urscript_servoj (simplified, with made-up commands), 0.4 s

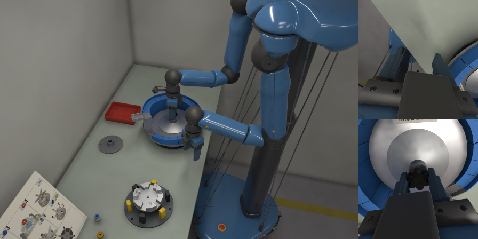R joints -24 -3 113 0 -110 -149, 379 -84 139, 0 0 -100, 12 99 0, 38. L joints -14 -20 126 0 -105 48, 299 160 128, 0 -1 -100, 55 -83 1, 62. Torso joints 842. Base. Camera 398 1058 1159, -3 -73 -68, -100 3 2
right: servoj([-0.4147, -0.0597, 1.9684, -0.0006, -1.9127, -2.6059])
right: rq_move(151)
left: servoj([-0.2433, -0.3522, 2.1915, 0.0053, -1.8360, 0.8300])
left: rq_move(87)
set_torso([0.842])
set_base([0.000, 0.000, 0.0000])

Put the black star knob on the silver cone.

right: servoj([-0.4110, -0.0612, 1.9661, 0.0029, -1.9079, -1.7715])
right: rq_move(177)
left: servoj([-0.2427, -0.3508, 2.1907, 0.0054, -1.8371, 0.8294])
set_base([0.000, 0.000, -0.0001])
